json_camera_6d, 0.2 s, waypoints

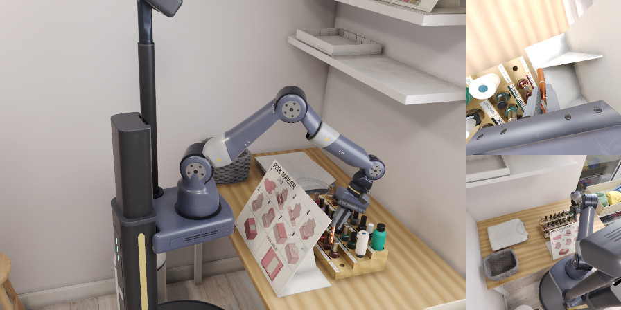R 343 230 1547, -46 85 24, -85 -36 -38, 14. Base. Camera 1034, 4 -90 -44
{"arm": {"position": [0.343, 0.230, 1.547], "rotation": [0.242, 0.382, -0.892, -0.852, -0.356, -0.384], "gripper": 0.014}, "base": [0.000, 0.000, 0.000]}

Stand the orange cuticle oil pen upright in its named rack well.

{"arm": {"position": [0.342, 0.240, 1.544], "rotation": [0.192, 0.516, -0.835, -0.870, -0.304, -0.388], "gripper": 0.009}, "base": [0.000, 0.000, 0.000]}
